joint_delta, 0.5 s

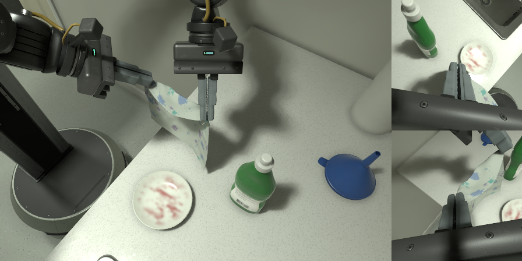R joints 99 2 -82 105 -63 -34 -41, 534 158 218, 55 59 -59, 73 -68 0, 2. L joints 118 32 -116 86 -40 21 -78, 676 159 219, 35 -50 -79, -82 -58 0, 2. Torso joints 738. Camera 824 -94 651, -29 42 -86, 82 57 1

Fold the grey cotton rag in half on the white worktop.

R464466475461542471455501 L474530484502518501452498
